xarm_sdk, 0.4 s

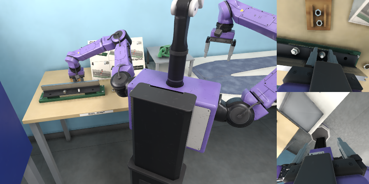R 336 -125 1168, 0 0 -100, 0 -100 0, 94. L 248 697 861, 17 12 -98, 58 -82 0, 36. Base. Camera -576 -134 1527, 75 35 -56, 42 -91 -1
right.set_servo_cartesian([335.9, -124.8, 1168.5, -180.0, 0.0, 0.0])
right.set_gripper_position(850)
left.set_servo_cartesian([248.1, 696.6, 861.0, -179.9, -12.0, 35.3])
left.set_gripper_position(326)
base.move(0.0, 0.0, 0.0)

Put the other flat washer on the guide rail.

right.set_servo_cartesian([335.9, -124.7, 1168.5, -180.0, 0.0, 0.0])
left.set_servo_cartesian([257.2, 706.4, 870.7, -179.7, -13.4, 36.8])
left.set_gripper_position(281)
